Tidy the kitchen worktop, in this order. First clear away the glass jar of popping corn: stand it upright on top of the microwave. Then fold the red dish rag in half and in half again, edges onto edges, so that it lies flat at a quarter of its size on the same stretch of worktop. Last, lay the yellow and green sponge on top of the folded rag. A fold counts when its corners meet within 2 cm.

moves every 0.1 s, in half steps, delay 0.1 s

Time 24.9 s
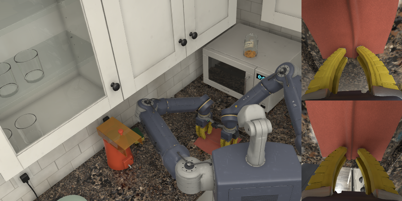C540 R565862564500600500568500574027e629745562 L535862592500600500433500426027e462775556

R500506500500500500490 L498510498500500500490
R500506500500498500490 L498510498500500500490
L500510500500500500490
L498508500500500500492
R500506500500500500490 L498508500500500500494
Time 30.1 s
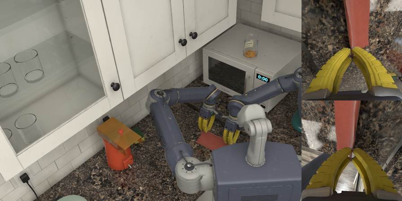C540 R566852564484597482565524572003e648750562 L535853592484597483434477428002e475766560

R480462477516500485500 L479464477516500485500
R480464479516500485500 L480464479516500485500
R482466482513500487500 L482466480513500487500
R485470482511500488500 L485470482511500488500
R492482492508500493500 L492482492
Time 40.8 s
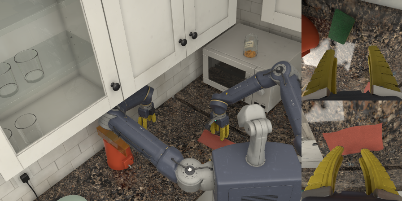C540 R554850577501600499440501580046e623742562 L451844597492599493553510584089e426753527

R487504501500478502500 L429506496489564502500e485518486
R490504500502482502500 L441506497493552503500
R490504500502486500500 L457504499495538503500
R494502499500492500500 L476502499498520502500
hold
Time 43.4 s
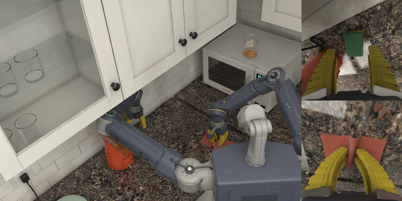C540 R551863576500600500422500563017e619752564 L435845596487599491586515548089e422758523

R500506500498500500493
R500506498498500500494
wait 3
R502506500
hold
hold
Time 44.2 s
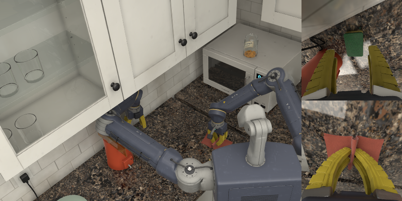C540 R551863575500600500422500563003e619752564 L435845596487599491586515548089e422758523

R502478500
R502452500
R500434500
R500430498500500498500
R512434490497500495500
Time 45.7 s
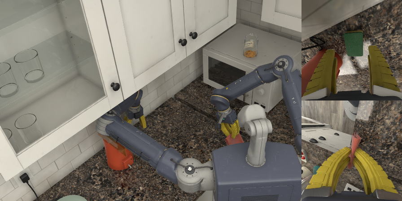C540 R569837562529593476428538558003e622731558 L435845596487599491586515548089e422758523

R453536535494500490500
R453542537e454570514
R453546537e470582516
R457548536e467580511
R457546536e466578507
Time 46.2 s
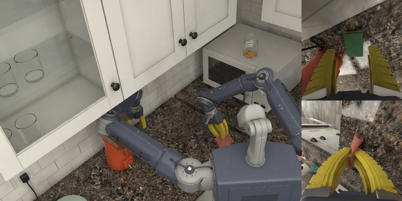C540 R557847571535589471431546556003e605748561 L435845596487599491586516548089e422758523

R455546537e465582502
R457546536e458576497
R462538531e459562493
R470528524e467550493
R482516515e482530496
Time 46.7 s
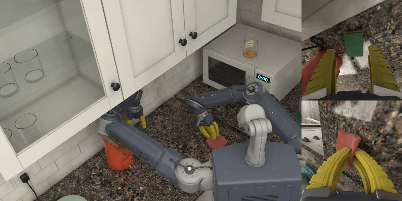C540 R546858580535589471431546556003e595768561 L435845596487599491586515548089e422758523

hold
hold
hold
hold
R500500502500500500523
hold
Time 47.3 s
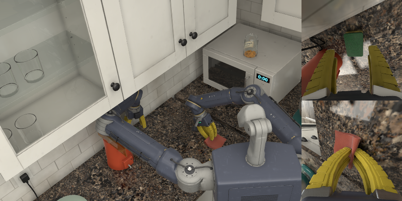C540 R544860581535589472431545556003e593772561 L435845596487599491586515548089e422758523

R497500503
R495500505
R490498506502500500500
R488496510503500505500
R484490515508500512500
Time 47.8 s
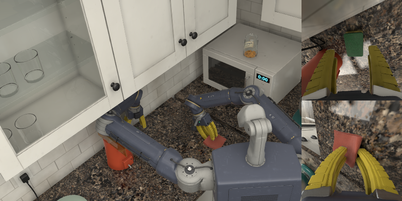C540 R543859582535589472431545556027e591772560 L435845596487599491586515548089e422758523

R482482516515500518500
R482470516520500523500
R483462513521500527500
R488458510521500527500
R493460505519500525500
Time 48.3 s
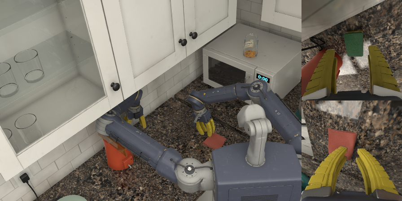C540 R538853586519597485425525561027e601766563 L435845596487599491586515548089e422758523

R496476501511500517500
hold
R500502500
R500500500500500500500
hold
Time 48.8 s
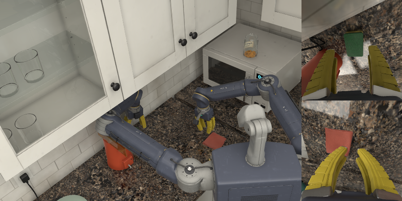C540 R537848587508600494422510562027e611763564 L435845596487599491586515548089e422758523

R504498499
R529490500502496502500 L500510500
R559480501501490504500 L500518498
R584472500501486506500 L500526498
R595466499501484506500 L500528498
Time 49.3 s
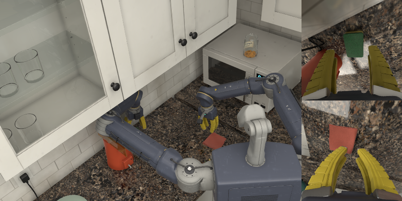C540 R544846587506600495420508560027e618760565 L435847596487599491586515548089e422759523

R603466496502484502500 L500530498
R606468495502486500500 L500528498
R604470494502488500500 L500526500
R602470494502488500500 L500524498
R591472496502486502500 L500522498
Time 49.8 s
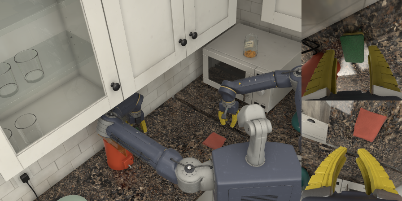C540 R571837586503600499412503548027e647751562 L435855596487599491586515548089e422763524

R577474497500484502500 L500520500
R560480497500486502500 L500516500
R544486497500490502500 L500514498
R525494497
R508498500
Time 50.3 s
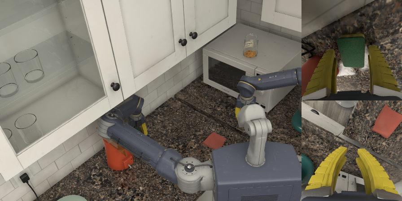C540 R590831584500600500407500537027e667746555 L435860595487599491586515548089e422766525

hold
hold
L502500500500500500460
L500500500500500500460
L500500500500502500460
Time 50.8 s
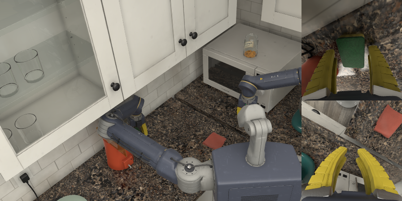C540 R591831584500600500407501537027e668745555 L435860595487599491586515548089e422766525

L500500500500500500460
hold
hold
hold
L500500500500500500495
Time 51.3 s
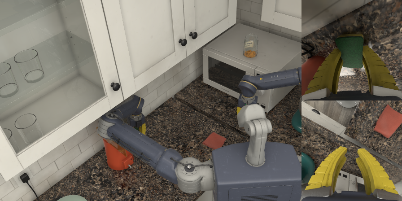C540 R591831584500600500407501537027e667745555 L435860595487599491586515548051e422766525

hold
hold
L502474500
L508448500
L534440495500498498496
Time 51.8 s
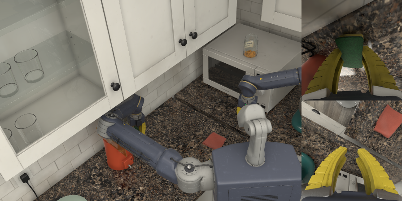C540 R591831584500600500407501537027e667745555 L436856595487599491586515548048e422765524

L564448490500494498508
L587466487502492498490
L600482483503492497490
L604492482503492495497
L606494485503492495500
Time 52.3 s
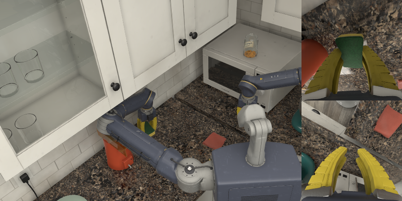C540 R591831584500600500407501537027e667745555 L456846592489599493584512553049e423758524

L606494485503490497500
L606494483503490497500
L606494483503490495500
L604496482501490494500
L604496482501490494500
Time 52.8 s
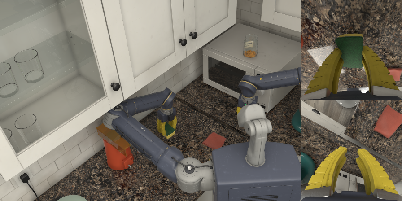C540 R591831584501600500407501537027e667745555 L485844587493600496579508561048e429758532

L606496485501490494496
L606498483501490494509
L606500483501490494500
L604502482501490496500
L604504482501490496500
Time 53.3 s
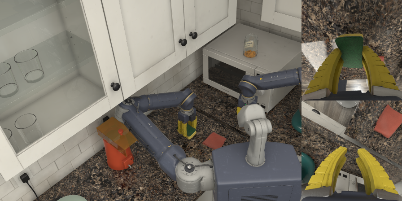C540 R591831584501600500407501537027e667745555 L513844582497600497573504569049e442759543

L606506483503490495506
L604508482503490495500
L598514483501490496500
L589522487501492496508
L561538491501496496500
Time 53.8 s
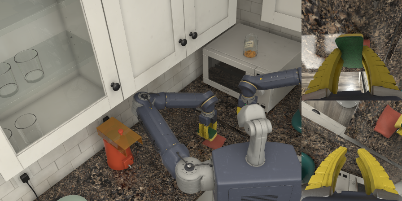C540 R591831584501600500407501537027e667745555 L541847577500600498566501575048e460764554

L532552495
L511550498
L502538498
L498520500
L498506500
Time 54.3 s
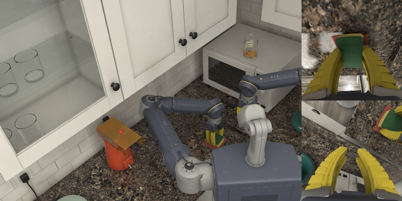C540 R591831584501600500407501537027e667745555 L548858576501600498565500576049e467772558

hold
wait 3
L500500500500498500535
hold
L500500500500500500500
hold
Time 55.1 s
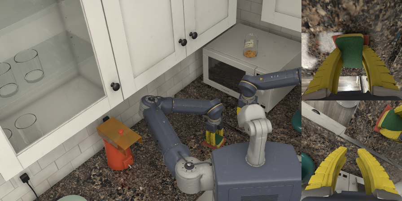C540 R591831584500600500407501537027e667745555 L548858576502600499564500576049e467773558

hold
hold
hold
hold
L500482500
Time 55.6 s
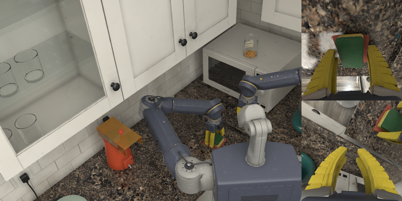C540 R591831584500600500407501537027e667745555 L548858576502600499565500576084e467773558

L500452500
L498426500
L498414500
L498418502
L498434500
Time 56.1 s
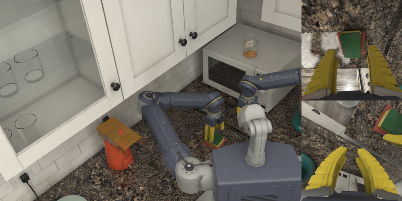C540 R591831584500600500407501537027e667745555 L547844576502600499565500576084e465763557

L498458498
L500482500
L500496500
hold
hold
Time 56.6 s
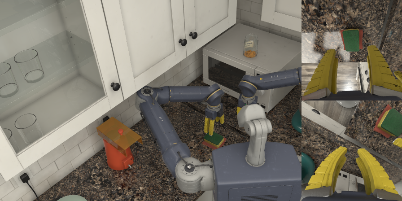C540 R591831584500600500407501537027e667745555 L547834576502600499565500576084e464757556

hold
hold
hold
hold
hold
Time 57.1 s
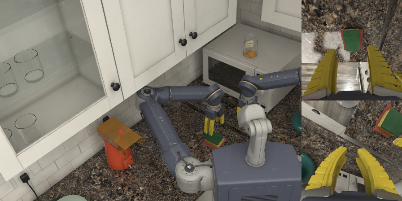C540 R591831584500600500407501537027e667745555 L547834576502600499565500576084e465757556

hold
hold
hold
hold
hold
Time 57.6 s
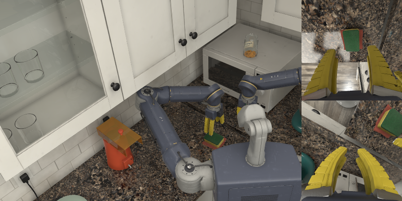C540 R591831584500600500407501537027e667745555 L547834576502600499565500576084e465757556

done
